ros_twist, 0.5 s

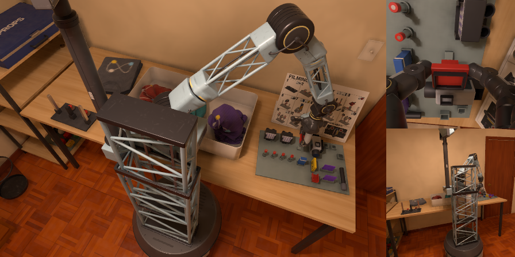R 413 -572 110, 2 0 -100, 99 13 2, 50, tips 0 -38 175, 30 98 175, 0 35 177, -30 98 175. Base. Camera -507 -310 1181, 57 22 -79, 36 -93 0

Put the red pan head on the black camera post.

twist: {linear: {x: -0.001, y: 0.003, z: 0.037}, angular: {x: 0.00, y: 0.00, z: 0.00}}
gripper: {position: 0.035}
thumb: {thumb_x: 0.000, thumb_y: 0.000, thumb_z: 0.000}
index: {index_x: 0.000, index_y: -0.007, index_z: 0.002}
middle: {middle_x: 0.000, middle_y: 0.000, middle_z: 0.000}
ring: {ring_x: 0.000, ring_y: -0.003, ring_z: 0.002}
cmd_vel: {linear: {x: 0.000, y: 0.000}, angular: {z: 0.000}}
